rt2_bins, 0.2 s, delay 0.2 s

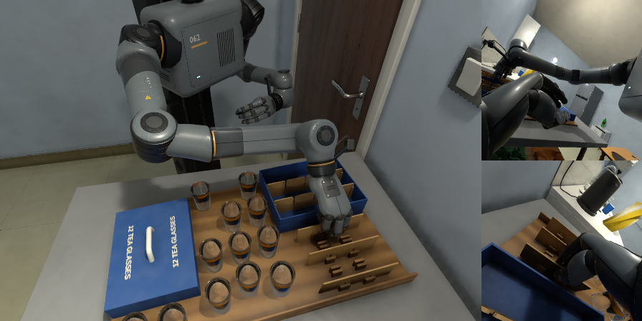R 663 -125 62, 0 0 -100, 86 -52 0, 8, tips 17 34 124, 25 59 125, 6 59 125, -13 40 67. L 244 -10 149, -42 -89 -15, -76 44 -47, 15, tips 17 -31 123, 25 -63 124, 6 -63 124, -14 -63 121. Camera 792 -527 627, -54 50 -68, 71 71 -5

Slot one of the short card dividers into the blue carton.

0 128 128 128 128 128 128 255 129 134 126 128 125 127 128 125 127 128 128 128 128 128 128 128 128 128 214 128 128 128 128 128 128 128 128 128 128 128 128
